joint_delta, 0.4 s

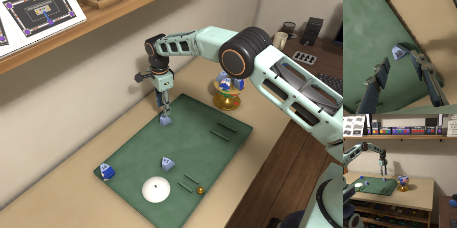R joints 6 66 -6 49 6 65 -80, 693 -100 100, -1 0 -100, 93 -37 -1, 50. Torso joints 430. Base. Camera 198 425 791, 45 -53 -72, -78 -63 -3

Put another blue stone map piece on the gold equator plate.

R500504501512501474504500 B500500500
